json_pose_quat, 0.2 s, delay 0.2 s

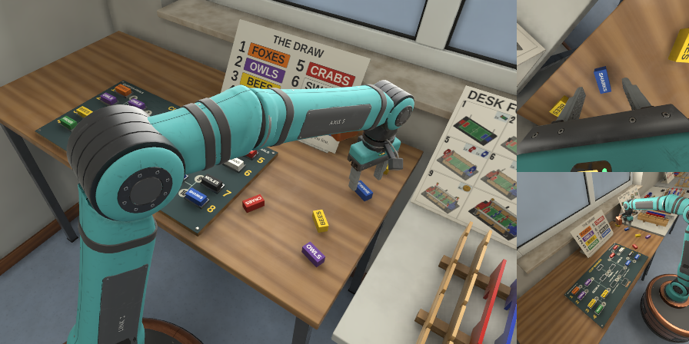R 764 -103 852, 0 0 -100, -96 28 0, 68. Camera 108 -400 1556, 49 51 -71, 72 -69 0
{"arm": {"position": [0.764, -0.103, 0.852], "rotation": [0.002, -0.601, 0.799, 0.000], "gripper": 0.068}}

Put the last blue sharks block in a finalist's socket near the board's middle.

{"arm": {"position": [0.765, -0.102, 0.825], "rotation": [0.002, -0.604, 0.797, 0.000], "gripper": 0.039}}
